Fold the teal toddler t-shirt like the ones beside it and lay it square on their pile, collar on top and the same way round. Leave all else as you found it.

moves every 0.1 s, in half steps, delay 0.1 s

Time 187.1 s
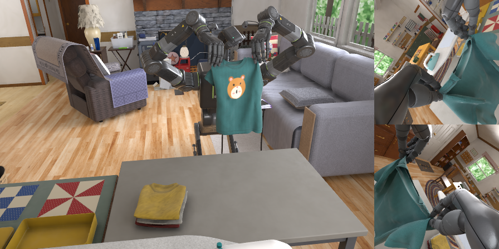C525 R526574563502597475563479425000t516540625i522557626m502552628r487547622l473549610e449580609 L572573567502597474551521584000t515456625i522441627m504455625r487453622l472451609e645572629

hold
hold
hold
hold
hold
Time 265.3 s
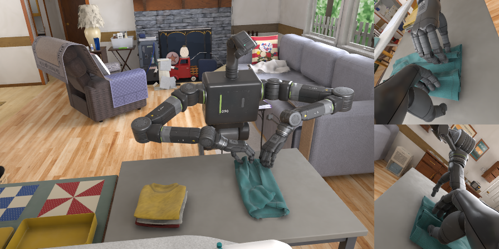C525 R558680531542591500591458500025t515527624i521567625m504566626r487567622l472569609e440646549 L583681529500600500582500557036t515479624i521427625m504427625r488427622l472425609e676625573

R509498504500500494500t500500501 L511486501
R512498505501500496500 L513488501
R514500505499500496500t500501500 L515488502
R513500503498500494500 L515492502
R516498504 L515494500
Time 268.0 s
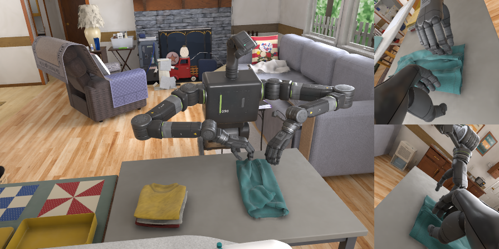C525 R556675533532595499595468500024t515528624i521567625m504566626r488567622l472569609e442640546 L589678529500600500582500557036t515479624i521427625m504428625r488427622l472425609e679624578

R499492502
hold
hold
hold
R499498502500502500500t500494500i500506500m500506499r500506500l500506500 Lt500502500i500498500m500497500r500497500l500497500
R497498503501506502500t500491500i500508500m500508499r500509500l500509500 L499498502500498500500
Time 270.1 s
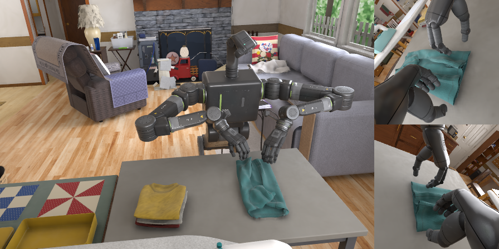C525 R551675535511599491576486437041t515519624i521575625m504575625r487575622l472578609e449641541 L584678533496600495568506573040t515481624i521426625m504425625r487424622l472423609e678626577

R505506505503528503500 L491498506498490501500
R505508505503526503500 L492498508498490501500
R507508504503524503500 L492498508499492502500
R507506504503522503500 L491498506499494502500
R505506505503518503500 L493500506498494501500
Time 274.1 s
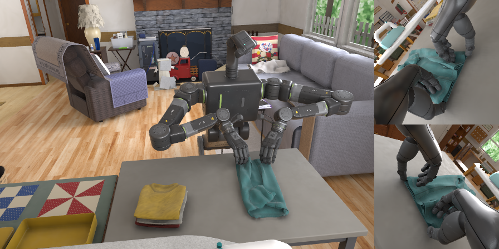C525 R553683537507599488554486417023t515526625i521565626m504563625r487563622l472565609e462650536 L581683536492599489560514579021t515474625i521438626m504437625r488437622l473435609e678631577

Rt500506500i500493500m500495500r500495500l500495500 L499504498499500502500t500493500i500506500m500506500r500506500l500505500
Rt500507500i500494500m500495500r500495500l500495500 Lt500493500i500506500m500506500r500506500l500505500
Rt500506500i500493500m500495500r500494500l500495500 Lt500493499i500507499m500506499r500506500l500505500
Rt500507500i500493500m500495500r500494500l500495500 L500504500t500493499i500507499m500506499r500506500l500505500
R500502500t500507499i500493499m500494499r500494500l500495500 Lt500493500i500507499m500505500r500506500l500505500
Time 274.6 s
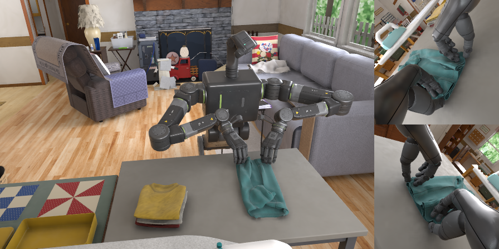C525 R553683537508599487554484417005t515535625i521555626m504555626r487555622l472557609e461650536 L581683535491599488560515579003t515465625i521447626m504446625r487446622l472443609e678632577

Rt500507500i500492498m500494500r500494500l500494500 Lt500495500i500506499m500505500r500506500l500506500
Rt500507499m500494499l500494500 Lt500493500m500505500l500505500
Rt500505499i500496499m500498499 Lt501491497m501503499
Rt501515495i499491497m500495497 Lt502482493i498510496m501505497
Rt502523491i498486494m500493496 Lt503473489i498515494m501508496
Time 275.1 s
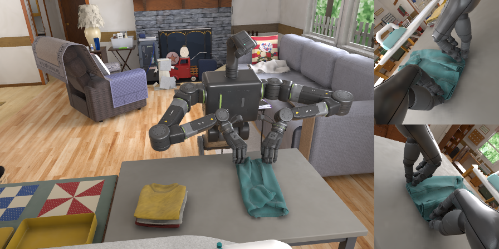C525 R553683537508599487554484417000t515538626i522551626m504551626r487548622l472549609e461650536 L581683535490599488560515578000t515462626i522449626m504449626r487452622l472450609e678632577

Rt503527488i498484493m501492496r500499500 Lt503471488i498515493
Li497514494
Rt504525489 Li495513494
hold
hold
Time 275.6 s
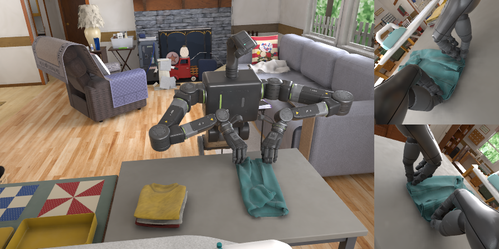C525 R553683537508599487554484417000t513540625i517551626m505550626r487547622l472549609e461650536 L581683535490599488560516578000t512460625i518449626m504449626r487453622l472451609e678632577

Lm501508496
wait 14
R500494500502500501500 L502496499501500498500
R499486498505500503500 L502490499503500497500
R498478494505502503500 L501482498503498497500
R498474492505504503500 L501476498505496495500
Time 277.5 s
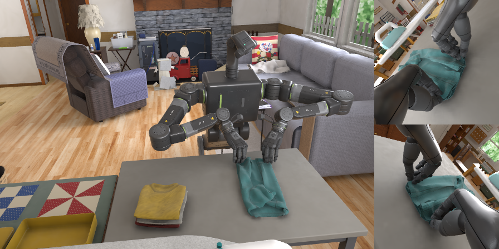C525 R553681536507599489554488417000t513540625i517551626m505550626r487547622l472549609e462648535 L582681535492599490560513579000t511460625i517449626m504449626r487453622l472451609e678630577

R498474492505504503500 L499472496505496495500
R496474493505504503500 L498472494505496495500
R497478495505504503500 L500478494
R497482495 L498482494503498497500
R499488498502502501500 L499490498
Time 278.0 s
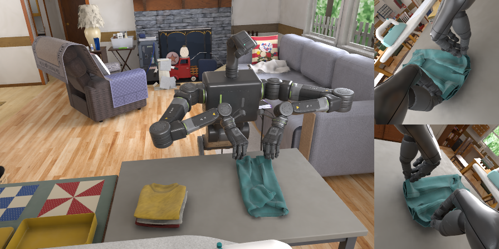C525 R553675534504600494551492414000t513540625i517551626m505550626r487547622l472549609e464644533 L582676533496600493558508581000t511460625i517449626m504449626r487453622l472451609e676626573

hold
R499498502500500500500
hold
hold
hold
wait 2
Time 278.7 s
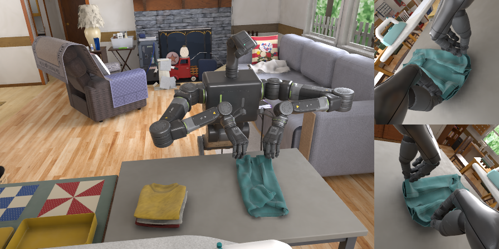C525 R553675534504600494551493414000t513540625i517551626m505550626r487547622l472549609e464643533 L582675533496600494558507581000t511460625i517449626m504449626r487453622l472451609e676626573

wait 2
R499490496 L499490496502498499500
R497482490502500499500 L499480488
R495470481506502500500 L499466480504498501500
R492460471506504500500 L499458471508498500500
R493454465506504498500e489466499 L501454465508496500500
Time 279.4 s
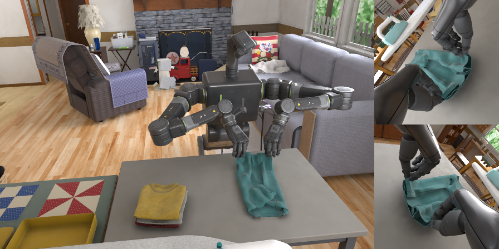C525 R552669530503600497550496413000t513540625i517551626m505550626r487547622l472549609e463640533 L582669529496600498556504583000t511460625i517449626m504449626r487453622l472451609e675622571

R494456462508504498500 L500456461509494502500
R493458458508506498500 L499458457507494502500e485474483
R493464456507506496500 L499462455507494502500e485476481
R494466454505506497500 L500466452507494502500e482482480
R495470450505508497500 L499470451507492502500
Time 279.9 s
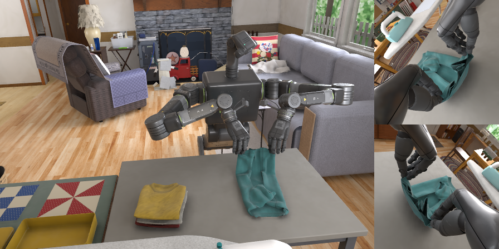C525 R551659518506600504545501411000t513540625i517551626m505550626r487547622l472549609e460633533 L583659517494600505551499586000t511460625i517449626m504449626r487453622l472451609e671616566

R495474450505510495500 L499474449505492503500
R496478452503510495500 L498478451503492503500
R496484462501506496500 L499484463503492503500
R498488476501504498500 L500490477
R497494490 L499494490501498502500
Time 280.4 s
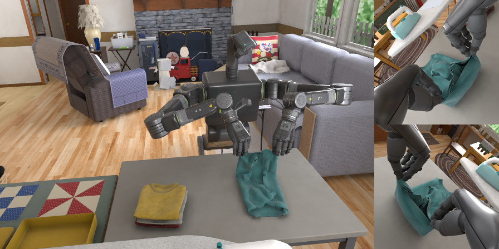C525 R550654507510599507539503408000t513540625i517551626m505550626r487547622l472549609e461632532 L582654505491599508546497589000t511460625i517449626m504449626r487453622l472451609e667615562

R499496498
hold
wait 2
B501500500
B509499500
L498498501 B521497500
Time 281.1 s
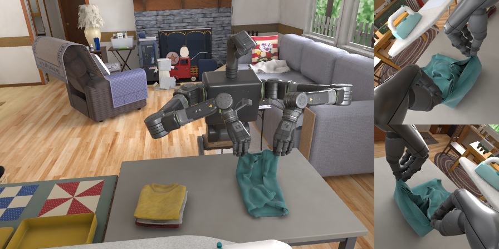C525 R550654506510599507539503408000t513540625i517551626m505550626r487547622l472549609e461632531 L582654505490599508546497589000t511460625i517449626m504449626r487453622l472451609e667615560

B531496500
B532496500
B524497500
hold
hold
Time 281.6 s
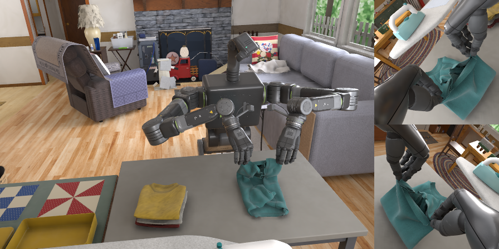C525 R549655490510599508539504408000t513540625i517551626m505550626r487547622l472549609e460632518 L582655489490599509546496589000t511460625i517449626m504449626r487453622l472451609e666615547

hold
hold
hold
hold
hold
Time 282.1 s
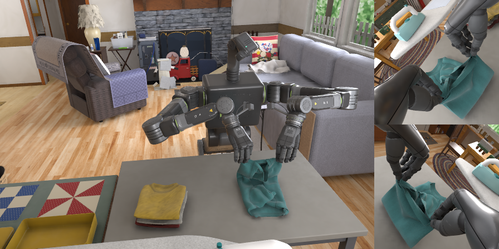C525 R549654492509599507539503408000t513540625i517551626m505550626r487547622l472549609e460632519 L582654491490599509546497589000t511460625i517449626m504449626r487453622l472451609e666615548

hold
hold
hold
hold
hold
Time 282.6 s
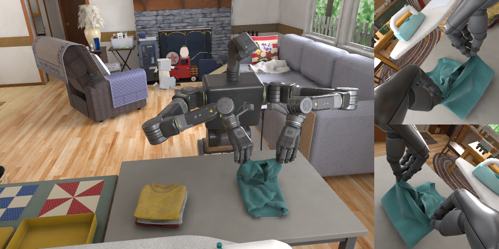C525 R549654492510599507539503408000t513540625i517551626m505550626r487547622l472549609e460632519 L582654491490599508546497589000t511460625i517449626m504449626r487453622l472451609e666615548

hold
hold
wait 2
R498498494502502499500 L498498494500498500500
R498500484501504498500 L498500484502496501500
R498502469503506497500 L498502469505494503500
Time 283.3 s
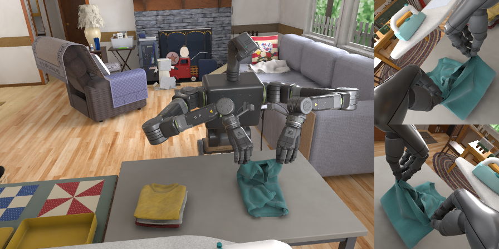C525 R549654491510599508538503408000t513540625i517551626m505550626r487547622l472549609e460632518 L582654489490599509544496590000t511460625i517449626m504449626r487453622l472451609e665615547

R497504457505510497500 L498504459505492503500
R498508453505512497500 L498508453505490503500
R496510452505512495500 L498512451505488503500
R495514450505512495500 L497514449505488503500
R496516452503512497500 L498514451503488503500
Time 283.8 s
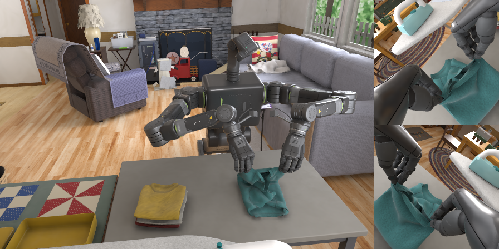C525 R549657478515598512529507404000t513540625i517551626m505550626r487547622l472549609e463634518 L581657476486598514536492593000t511460625i517449626m504449626r487453622l472451609e659617541

R496518453503510497500 L498516453503488503500
R497518455503510495500 L501520454502488501500e477504481
R497522455501510498500 L499524457502490501500
R495526458501510498500 L500526459501490502500
R496530462501508498500 L501530463501492502500
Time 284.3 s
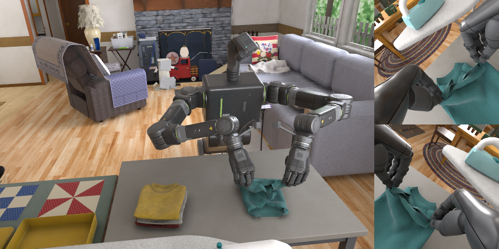C525 R548664465519597514520510402000t513540625i517551626m505550626r487547622l472549609e466637517 L581664464482597515527490596000t511460625i517449626m504449626r487453622l472451609e653620536

R498528468501508498500 L500528467501492502500
R498522478499506498500 L498520476501494502500
R499514488499504498500 L498514486
R498506494 L501506496500498500500
hold
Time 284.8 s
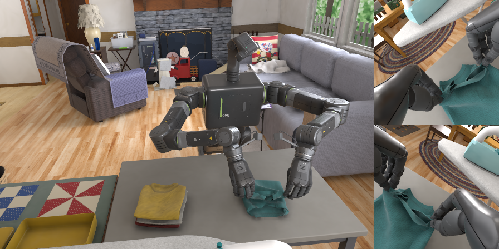C525 R548669459521597514516511402000t513540625i517551626m505550626r487547622l472549609e468640517 L581669458480597515523490597000t512460625i517449626m504449626r487453622l472451609e649623533

hold
Rm500493496
hold
L498498501
R499502498498502501500 L499500496
R498506492e502498499 L498506492498500501500
R498514486496502501500e502500499 L498514486496498501500
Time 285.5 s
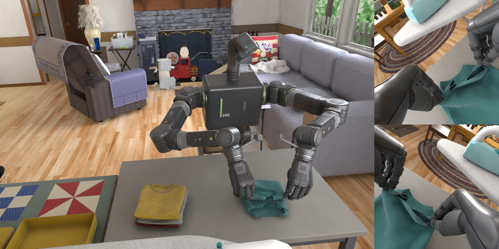C525 R548670458521597513515510402000t513540625i517551626m504550626r487547622l472549609e468640517 L581670456480597515523490597000t512460625i517449626m504449626r487453622l472451609e649623533

R497516482494502500500 L499518482494498500500
R497520482494502500500 L499522482494498500500
R497520482492502500500 L498520484492498500500
R500522484492500500500 L500522484492500500500
R498522486492500500500 L498522486492500500500
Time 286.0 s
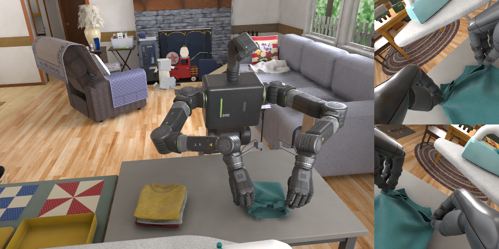C525 R548676452521598507514504401000t513540625i517551626m504550626r487547622l472549609e469642517 L581676451480598508521496598000t512460625i517449626m504449626r487453622l472451609e647627532

R499518490492500500500 L499516488492500500500
R498512494494500500500 L498512494494500500500
R499506498 L499506498
hold
hold
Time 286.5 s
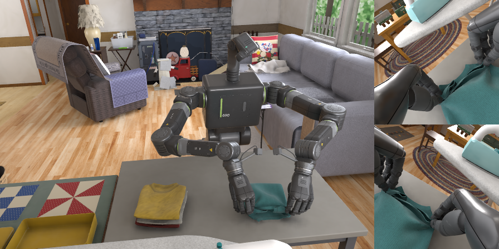C525 R548680450521598503514500401000t513540625i517551626m504550626r487547622l472549609e468644518 L580680449480598504521500598000t511460625i517449626m504449626r487453622l472451609e646629531

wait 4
R499492504 L500490506
R498486509 L501486510e504488501
R499484513 L501484512501498502500
R500486515 L502488516
R500494516 L501494518498500501500
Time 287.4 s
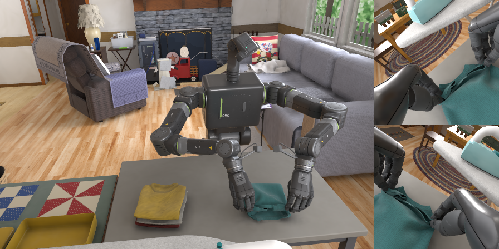C525 R547677452521598502514500401000t513540625i517551626m504550626r487547622l472549609e467644518 L581677451479598504521500598000t511460625i517449626m504449626r487453622l472451609e648627532

R501502518496500501500 L501502518496500499500
R500508516 L500508515496500499500
R499508513496500501500 L499508513496500501500
R500506506
L499500504
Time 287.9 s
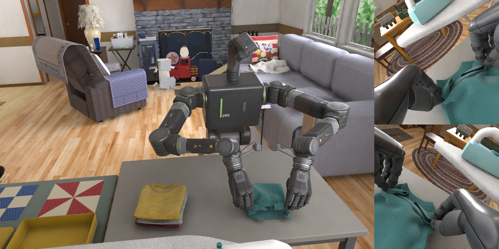C525 R548679455520598500514497401000t513540625i517551626m504550626r487547622l472549609e466645519 L581679454479598501521503598000t511460625i517449626m504449626r487453622l472451609e651628534

hold
hold
R498498501498500499500t504521491i502487495m500496497r500503500l500503500 L500500500499500498500t506478491i502514495m501505497r500498500l500498500
R498498499t503505497i503500499m500507499r499511501l498511501 L501500496t504494497i503500499m500494499r500492500l498490501
R499498496498500501500t502486500i503516501m500517500r500520501l499523501 L500500494498500499500t503513500i502482501m500486500r499477500l499479501
R501498496496500501500t501479500i502521500m500522501r500520500l500522500 L499500496496500499500t503520500i502479501m500482500r499476500l501481500
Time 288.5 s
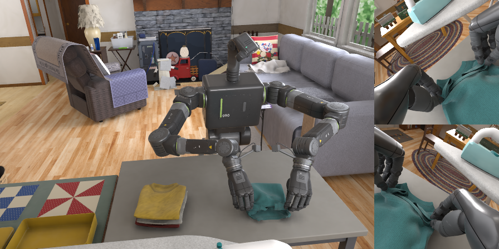C525 R547679454521598499514496401002t514539624i520555626m504557625r487558623l470560611e466646519 L581679453480598501521504598002t513461624i520445626m504443626r487443622l470440610e651628534

R501498496494500500500t501478500m500517500r501513499 L499500496494500500500t502522500i501482499m500487499r500483500l501487499
R501500496t500489500i500511499r500509499l502508499 L498498494494500502500t501511500i501490499m500490499l501492499
R500500494496500501500t500497500r500506499l501504499 L498498494496500501500l501494499
R500500494496500501500i500502500 L498500494496500499500i500498500
R500498492496500499500 L498500492
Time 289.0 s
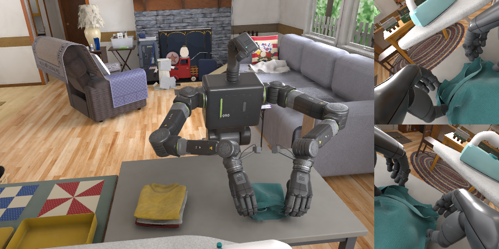C525 R548680452520598495514492401041t515519624i521575625m504574625r487575621l472577609e466646519 L581680451480598496521508597040t515481625i521425625m504426625r487426622l473424609e650629534

R499498490 L497500490498500501500
R499498490 L497498490
R499500490 L497498490
R499498490 L497498490
R501498489 L499500490
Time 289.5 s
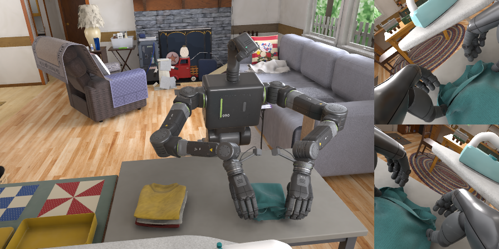C525 R548680449521598494514491401040t515519624i521574626m504574625r487575621l472577609e467646519 L580680448480598496521509597040t515481625i521425625m504426625r487426622l473423609e648630533

R500498492 L500498492
R500500494e505492497 L498498494
L498498499
hold
hold
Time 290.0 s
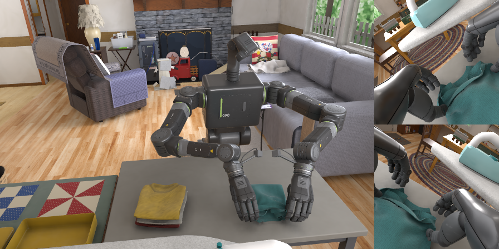C525 R548680447521598494514491401040t515519624i521574626m504574625r487575621l472577609e468645518 L580680446480598496521509597040t515481625i521425625m504426625r487426622l473423609e647630532

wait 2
R499492502 L501492502
R499486504502502501500 L501486502502500499500
R502480506 L500482506
R503482510504500499500 L499482511502502501500
R505488517505498497500 L499488519505502503500
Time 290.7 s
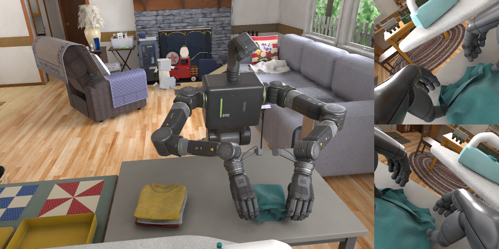C525 R548678448520598495513492401040t515519624i521574626m504574625r487575621l472577609e468644518 L580678447480598497521508597040t515481625i521425625m504426625r487426622l473423609e647629532

R508496525505496497500 L498496525505504505500
R508508523505496497500 L500508523505502503500
R504516514 L500516515504502501500
R499514498502500499500 L498514499504500501500e490502494
R498508484 L497506482
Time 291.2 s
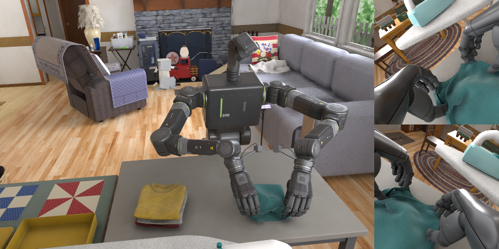C525 R550679452523597499515496401040t515519624i521574626m504574625r487575621l472577609e468646518 L580680451477597502523504597040t515481625i521425625m504426625r487426622l473423609e649630533

R498502476 L497502474500500500500t499500500
R499500473 L499502473
R498500476500500500500 L498498478
R498498478 L499498480
R500496484 L498498484
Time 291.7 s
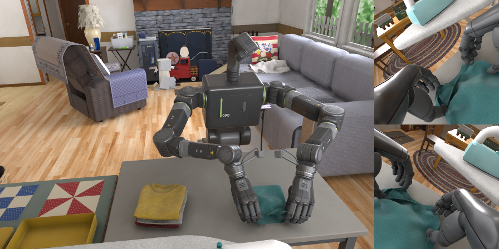C525 R549681445523597500515497401040t515519624i521574626m504574625r487575621l472577609e471645517 L579681444477597502523503597040t515481625i521425625m504426625r487426622l473423609e643631530

R499496490 L499498490
hold
hold
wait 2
R499500502 L500494500
L500490500501500502500
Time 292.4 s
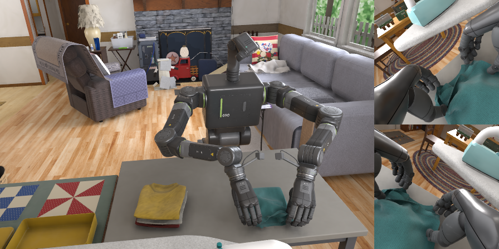C525 R549680443523597500515497401040t515519624i521574626m504574625r487575621l472577609e472645517 L579681442477597502523503597040t515481625i521425625m504426625r487426622l473423609e642631529

R499500502 L500482500499500504500
R501502502 L500478500499500504500
R501502504 L499474504
R500502506 L497474511
R498500509 L497480519
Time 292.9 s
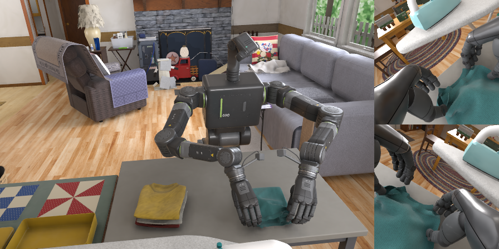C525 R549681443523597500515497401040t515519624i521574626m504574625r487575621l472577609e472645517 L579676442475597502523504597040t515481625i521425625m504426625r487426622l473423609e643629530

R499500511 L496490526
R501500510 L499500529e517494508
R501500510 L499504527
R501498510 L499514519
R498498509 L497524511
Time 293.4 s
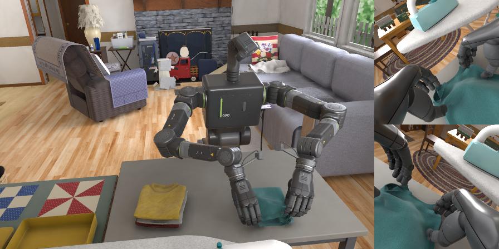C525 R549682446523597500515496401040t515519624i521574626m504574625r487575621l472577609e471646517 L579675448475597502523504597040t515481625i521425625m504426625r487426622l473423609e648628532

L498526499
R501498504 L499520488
L497510482
L498504478
L498500478500500500500
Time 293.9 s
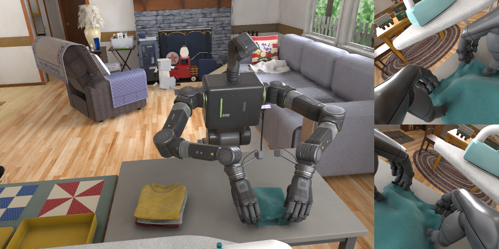C525 R549682446523597500515497401040t515519624i521574626m504574625r487575621l472577609e471646517 L578681445475597502523504597040t515481625i521425625m504426625r487426622l473423609e644631530

L497498482
L500498485
L500498492
L499498496t501499499
hold
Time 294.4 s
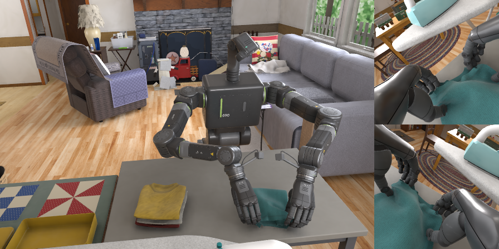C525 R550682446523597500515497401040t515519624i521574626m504574625r487575621l472577609e471646517 L578681441475597503523503597040t515481625i521425625m504426625r487426622l473423609e641632529

hold
Lt500499500
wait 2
R499490502t500497501i500503500m500503501r500503500l500503500 L501488502t500503500i500497500m500496500r500496500l500497500
R499480502t500493500i500506500m500506500r500506500l500505500 L501480502t499507500i500494500m500494500r500493500l500495500
R498476501l500505500 L501478502l500495500
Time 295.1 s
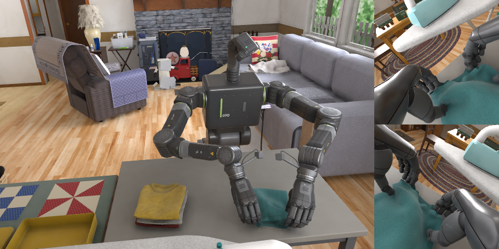C525 R549680446523597500515497401046t515516625i521577626m504577625r487578621l472580609e470645517 L578679441475597502523504597046t515483624i521423625m504422625r487422622l473420609e641631529

R500478500502500499500t500497500 L501482502502502499500
R496484493506506500500 L503488495507506496500t500501500
R494490483513514501500 L505492486511510493500
R491496480515518502500 L506496482513512493500
R491498482515516502500e528480489 L506496484513512493500
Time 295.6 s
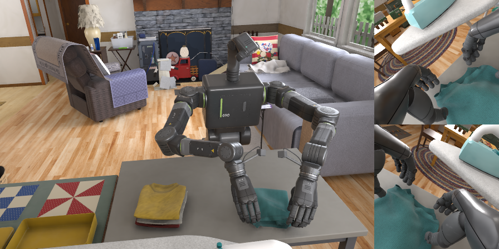C525 R548677443522597506507505400052t515513625i521580626m504580625r487581621l472583609e475642515 L579677438479597511529496596052t515487624i521420625m504420625r487419622l473418609e634630526

L502496493509508496500
R498496499
hold
hold
R500500500 L500502500
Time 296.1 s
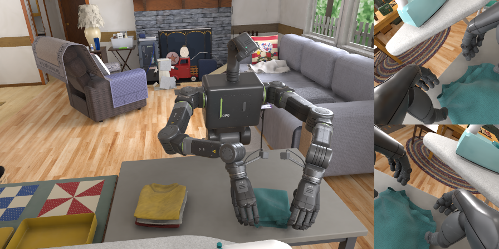C525 R547677442522597509503508400052t515513625i521580626m504580625r487581621l472583609e476640514 L580677437481597515532491594052t515487624i521420625m504420625r487419622l473418609e630629524

R499506498498502501500 L498506499498498501500
R499510496498502499500 L495510497496498501500
R499510498 L497512497
R499512498 L498514501498500501500
R500514500 L501514502
